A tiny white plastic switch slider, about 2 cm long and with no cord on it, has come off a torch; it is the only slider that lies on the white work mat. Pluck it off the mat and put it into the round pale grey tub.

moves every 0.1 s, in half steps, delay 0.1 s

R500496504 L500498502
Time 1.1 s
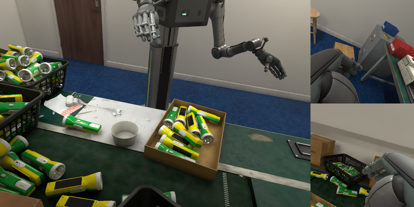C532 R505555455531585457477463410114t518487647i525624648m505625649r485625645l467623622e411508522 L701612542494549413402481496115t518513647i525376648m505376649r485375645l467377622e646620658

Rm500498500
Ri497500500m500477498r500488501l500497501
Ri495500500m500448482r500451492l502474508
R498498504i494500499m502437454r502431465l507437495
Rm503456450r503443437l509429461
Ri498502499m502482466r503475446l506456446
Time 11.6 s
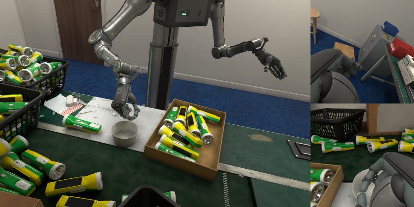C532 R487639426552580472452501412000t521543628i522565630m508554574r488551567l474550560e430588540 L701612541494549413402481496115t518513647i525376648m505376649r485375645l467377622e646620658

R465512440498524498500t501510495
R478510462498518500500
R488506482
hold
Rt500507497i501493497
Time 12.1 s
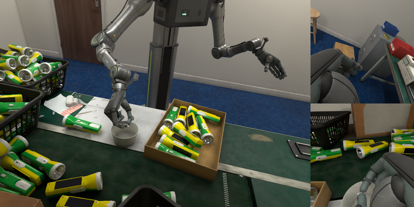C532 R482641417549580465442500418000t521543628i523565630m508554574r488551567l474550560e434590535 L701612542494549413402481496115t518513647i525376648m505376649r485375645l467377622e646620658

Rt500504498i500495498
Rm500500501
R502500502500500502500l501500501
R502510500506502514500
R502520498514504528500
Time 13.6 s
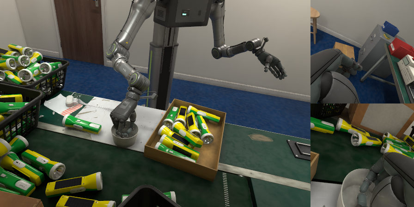C532 R481653417506598483441490420000t521543628i522564630m508554575r488551567l474550560e456599526 L701612541494549413402481496115t518513647i525376648m505376649r485375645l467377622e646620658

R500498502500500502500m500499501l501500501
Ri501496497
hold
hold
Rt500502499i500498499
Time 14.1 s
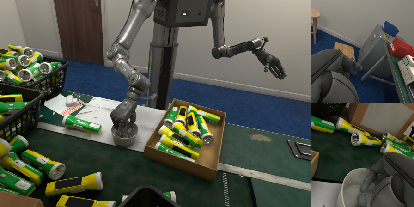C532 R481653417505598483441490420000t521543628i522565630m508553575r488551567l474550561e456599526 L701612542494549413402481496115t518513647i525376648m505376649r485375645l467377622e646620658

R500496502498500498500t500499500i500499500
R500494502i500501500
R500494502498500496500t500498500
R500488502t500498500i500503500m500500501r500499501
R500478504498498496500t500499500i499504500m500499506r500499502l500499502
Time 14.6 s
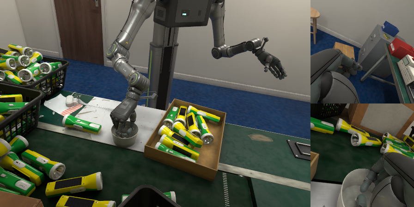C532 R481653417507598482441490420001t521541628i522566630m508553576r488551567l474550561e455599526 L701612542494549413402481496115t518513647i525376648m505376649r485375645l467377622e646620658

R496454504494498490500t500501500m500498509r500498507l501498506
R494428508490498476500t500502500i500501500m500499509r500499505l500498504
R482402516486498466500t500499500i500503500
R472386532483496456500r500500502l501498503
R459388552481496454500t500497499m500501502r500500502
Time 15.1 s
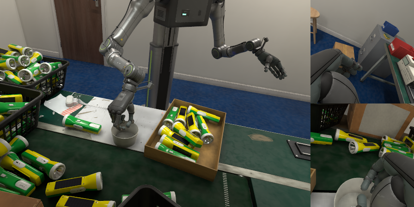C532 R480642418519595477440492420002t521541628i522571630m508551586r488549573l474547566e446594527 L701612541494549413402481496115t518513647i525376648m505376649r485375645l467377622e646620658

R447398571479496454500t500495499i499505499r500500502l501499503
R443422579479494456500t500492501i499508499m500500502r500500502l500500502
R447444577480494458500t499490502i498510500r500500502
R461466558486494466500t499489501i499510500r500500502l500501501
R478482536t498489502i498510502r500499502l500501501
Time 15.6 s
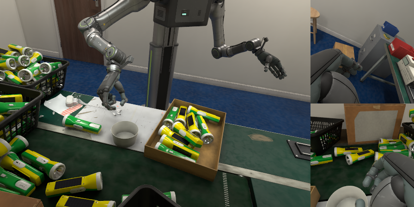C532 R471624431548580464441498419020t520529629i520583630m508552588r488549577l475546570e413569543 L701612542494549413402481496115t518513647i525376648m505376649r485375645l467377622e646620658

Rt495489507i498510507
Rt496490512i499507511
R500498504t499492511i500505510
Rt499497506i500504507
Ri500503503 L500498504
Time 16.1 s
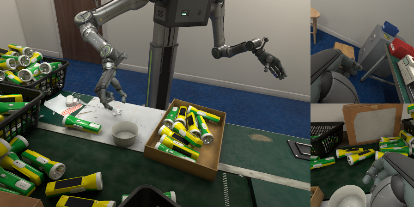C532 R470623433552578464442500418041t516514642i518596643m508552588r488548578l474546571e410566544 L701612541494549413402481496115t518513647i525376648m505376649r485375645l467377622e646620658

Rt500501500
Rt503501499
Rt502498500
Rt501498501
hold
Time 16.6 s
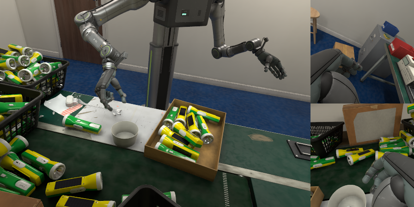C532 R470623433551578464442500418042t518514643i518597644m508552588r488548578l474546571e410566544 L701612542494549413402481496115t518513647i525376648m505376649r485375645l467377622e646620658

hold
hold
hold
hold
hold
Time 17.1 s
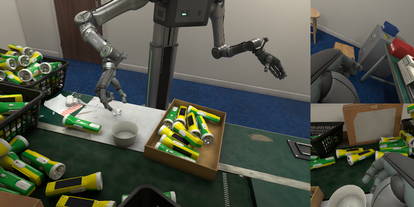C532 R470623433551578464442500418042t518514644i518597644m508552588r488548578l474546571e410566544 L701612542494549413402481496115t518513647i525376648m505376649r485375645l467377622e646620658

done
